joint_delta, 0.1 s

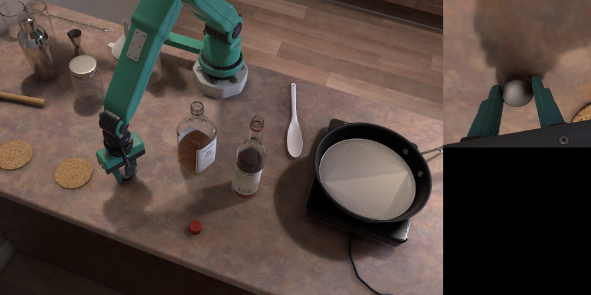R joints 13 35 105 41 -71, 449 -103 935, 0 0 -100, 85 -52 0, 34. Camera 982 306 1969, -56 -16 -81, -35 94 6

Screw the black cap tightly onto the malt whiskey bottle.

R490429508564434466
